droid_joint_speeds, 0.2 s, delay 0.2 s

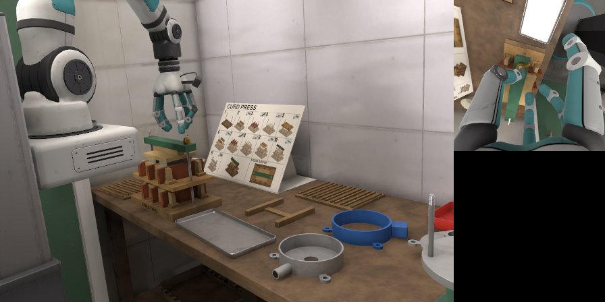R joints -19 3 131 0 46 -116, 413 125 265, 0 0 -100, -72 70 0, 37, tips 0 -27 147, 87 -28 146, 16 21 147, -16 22 147, -87 -28 146. Torso joints 754. Base. Camera -241 -822 423, 65 73 -21, 73 -67 -9

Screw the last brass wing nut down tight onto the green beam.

[-0.21, 0.55, -0.78, 0.00, 0.22, 0.06, 0.76, 0.000, 0.000, 0.000, -0.024, 0.009, 0.006, 0.000, 0.000, 0.000, 0.000, 0.000, 0.000, 0.024, 0.006, 0.006, 0.000, 0.000, 0.000, 0.00]
